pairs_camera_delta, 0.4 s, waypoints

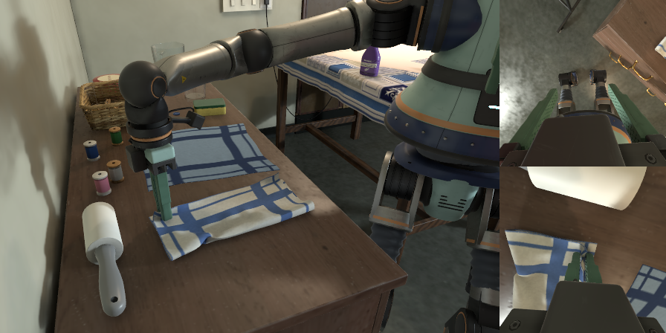R -152 79 631, 2 87 49, -56 -40 73, 8. L 367 -102 457, 1 87 50, -92 -19 35, 80. Camera 398, -1 -87 -50

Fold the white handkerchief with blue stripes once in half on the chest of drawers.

R: position x=+7 y=-1 z=+2 grip=-7 | L: position x=+0 y=+0 z=+0
